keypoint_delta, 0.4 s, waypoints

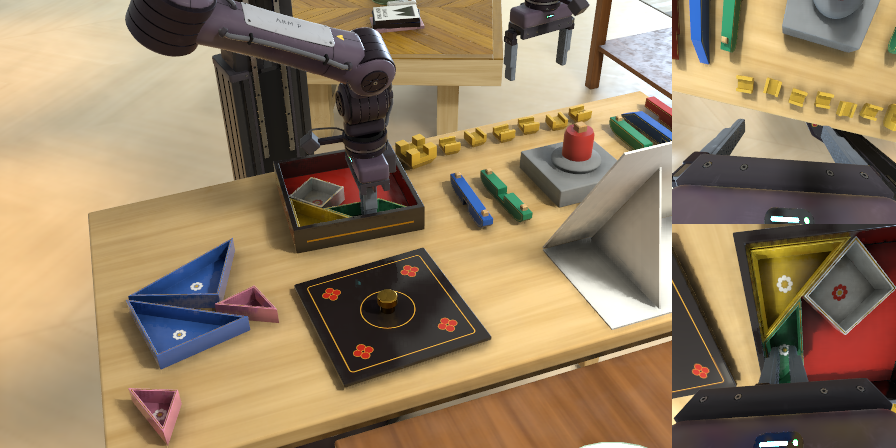R 5 742 1025, 0 100 0, -21 0 98, 12. L 341 654 1350, 0 100 0, -90 0 -44, 110. Base. Camera 1557, -4 60 80, 100 7 0

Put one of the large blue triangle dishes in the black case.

R500500500499501504501501496 L500500500 B500500500
